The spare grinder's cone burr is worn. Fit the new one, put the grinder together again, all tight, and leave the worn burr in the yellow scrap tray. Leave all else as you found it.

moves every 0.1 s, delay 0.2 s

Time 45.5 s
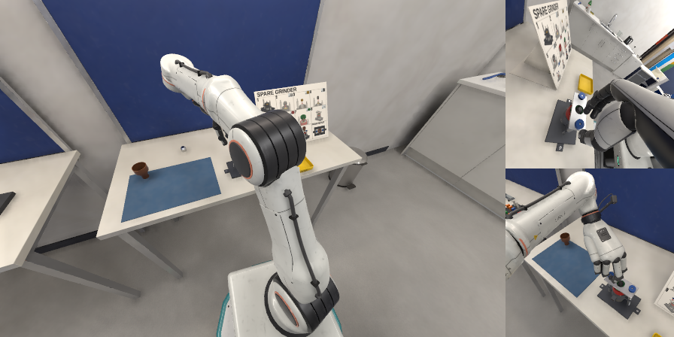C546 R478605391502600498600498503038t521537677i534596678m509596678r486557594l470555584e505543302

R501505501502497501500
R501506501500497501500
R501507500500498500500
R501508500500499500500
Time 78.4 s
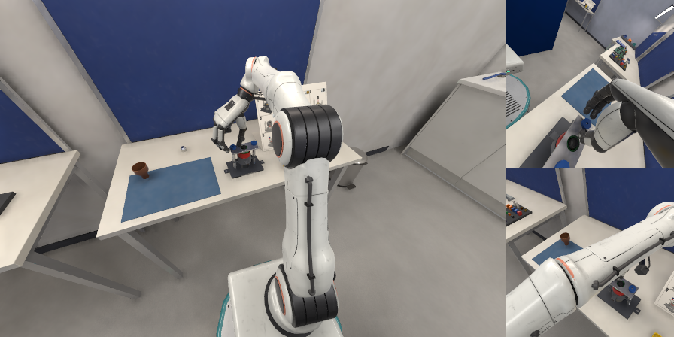C546 R478612391500600499413500451037t522537676i533595678m509595678r486557591l469556582e522544311

R501499500501522500500
R501499500501526500500l500499501
R501498499501527501500l500499501
R501498499501527501500
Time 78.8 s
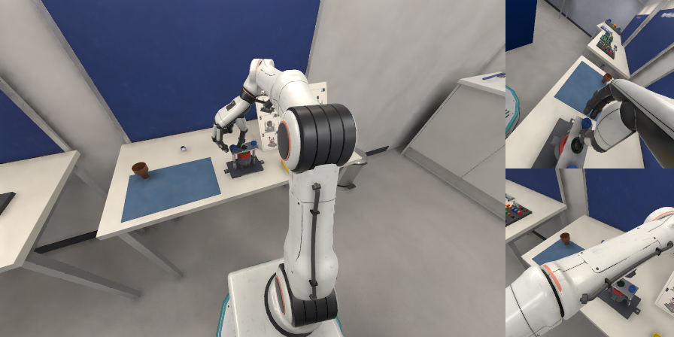C546 R478612392501600499405500470037t522537676i533595678m509595678r486557594l470556584e524541305

R501499498502526501500
R501499498502526500500
R501498498502526500500
R500498499502526500500
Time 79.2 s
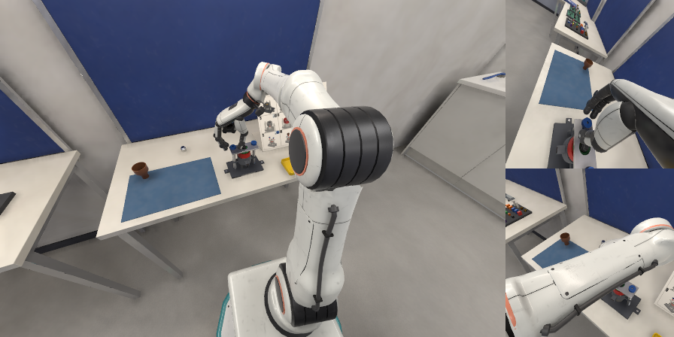C546 R478612392500600498401500510037t522537676i533595678m509595678r486557594l470555585e526536293

R500499499501526500500
R500499499501525500500
R500499499502523500500
R500498499502521500500
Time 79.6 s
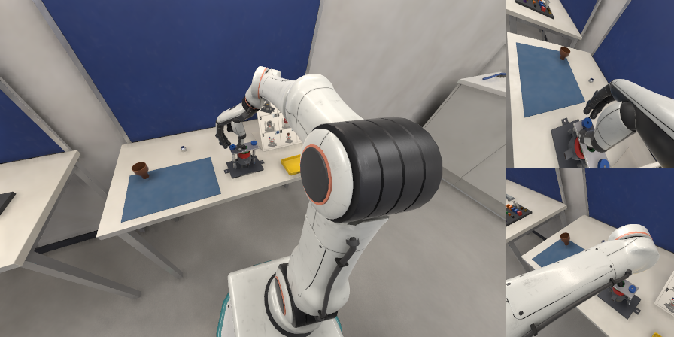C546 R478612392500600498415501552037t522537676i533595678m509595678r486557594l470555585e527533281

R501499499502520500500
R500499499501519500500
R500499499501518499500
R500499499501517499500
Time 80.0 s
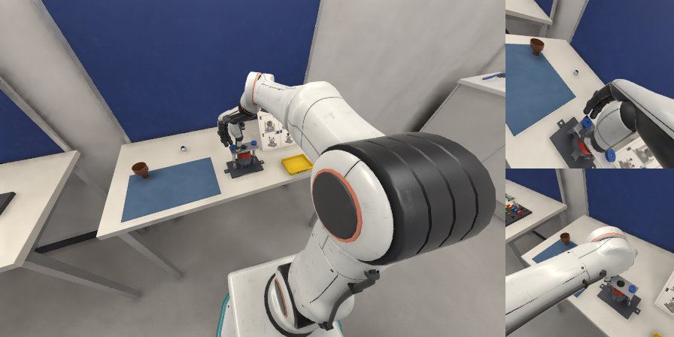C546 R477612392499600500435500576037t522537676i533595678m509595678r486557594l470555585e528532272

R501499498501516500500
R501499499501516500500
R500499499500516499500
R500500500500516499500
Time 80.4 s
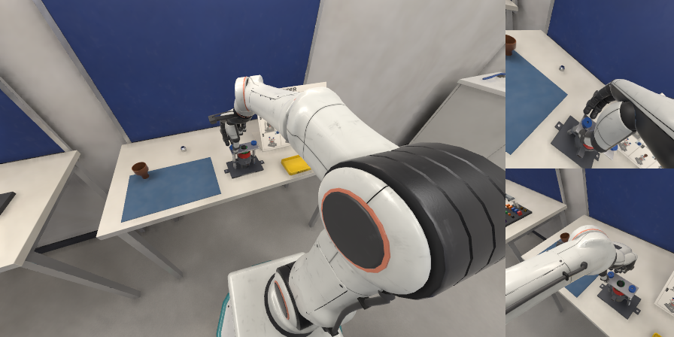C546 R477612392499600500454499589037t522537676i533595678m509595678r486557594l470555585e530532268

R500499500500516499500
R501499499500517499500
R501499500501518499500
R500500500500520499500
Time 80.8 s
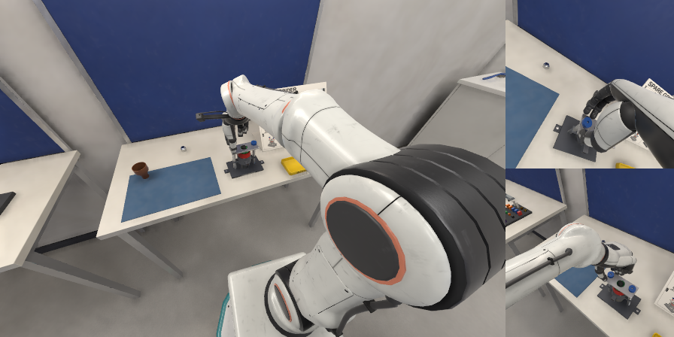C546 R477612392499600500481500598037t522537676i533595678m509595678r486557594l470555585e530532267

R500500499500522500500
R500500499500524499500
R501500500500526499500
R500500500500527499500
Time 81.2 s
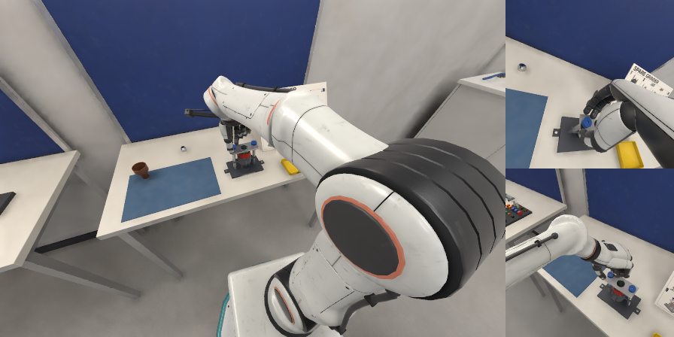C546 R477611392499600501512499599037t522537676i533595678m509595678r486557594l470555585e529532268

R501500500499526499500
R500500500499526499500
R500501499499526499500
R500501499499526499500
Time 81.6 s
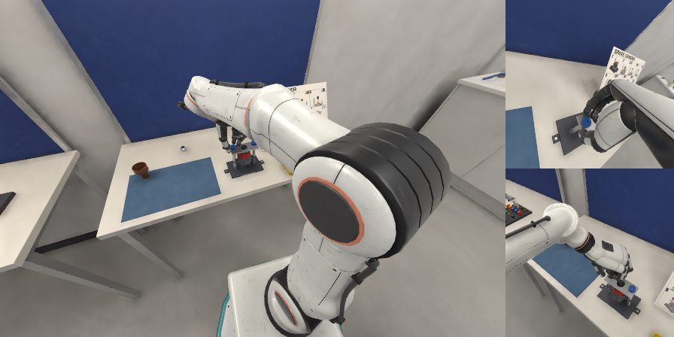C546 R477611392499600502546499589037t522537676i533595678m509595678r486557594l470555585e525532275

R500501500499526499500
R500501500498526499500
R501501499498527500500
R501501499499527500500
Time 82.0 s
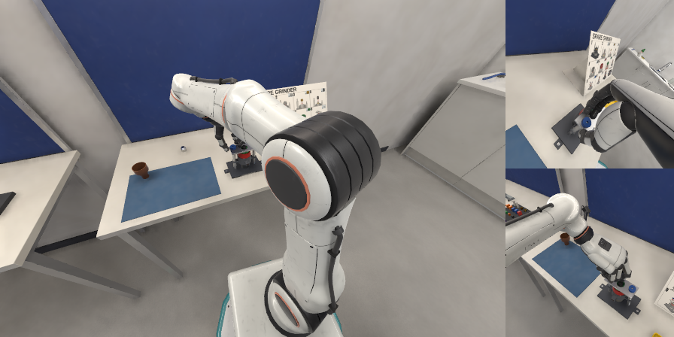C546 R477611393500600502580498560037t522537676i533595678m509595678r486557594l470555585e517534284

R501500499499526500500
R500500499498526500500
R500501499498526500500
R500502499498524500500
